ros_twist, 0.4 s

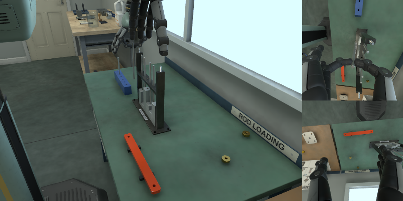R 396 -365 440, 0 0 -100, 0 100 0, 126, tips 0 -75 145, 23 74 147, 0 74 147, -23 74 147. L 469 54 300, -7 1 -100, 100 0 -7, 2, tips 0 12 129, 23 -78 145, 0 -8 130, -23 -80 145. Base. Camera 213 -847 570, 31 81 -49, 93 -36 -1

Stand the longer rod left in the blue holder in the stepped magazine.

right_twist: {linear: {x: -0.001, y: -0.001, z: 0.000}, angular: {x: 0.00, y: 0.00, z: 0.00}}
right_gripper: {position: 0.126}
right_thumb: {thumb_x: 0.000, thumb_y: 0.000, thumb_z: 0.000}
right_index: {index_x: 0.000, index_y: 0.000, index_z: 0.000}
right_middle: {middle_x: 0.000, middle_y: 0.000, middle_z: 0.000}
right_ring: {ring_x: 0.000, ring_y: 0.000, ring_z: 0.000}
left_twist: {linear: {x: -0.002, y: -0.228, z: 0.040}, angular: {x: 0.00, y: 0.00, z: 0.00}}
left_gripper: {position: 0.000}
left_thumb: {thumb_x: 0.000, thumb_y: 0.000, thumb_z: 0.000}
left_index: {index_x: 0.000, index_y: 0.000, index_z: 0.000}
left_middle: {middle_x: 0.000, middle_y: 0.000, middle_z: 0.000}
left_ring: {ring_x: 0.000, ring_y: 0.000, ring_z: 0.000}
cmd_vel: {linear: {x: 0.000, y: 0.000}, angular: {z: 0.000}}
